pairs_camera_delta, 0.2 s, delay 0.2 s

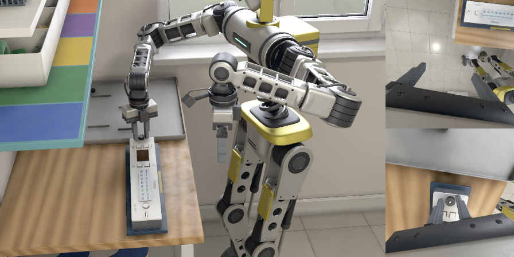R -177 25 1960, 0 86 51, 89 -24 39, 29. L 72 40 1428, 1 86 51, 4 -51 86, 110. Base. Camera 1075, -1 -86 -51

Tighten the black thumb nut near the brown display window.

R: position x=+1 y=-1 z=-2 rotation rx=-0.2 ry=-29.0 rz=-17.0 | base forward=+0 left=+0 turn_left=+0.0
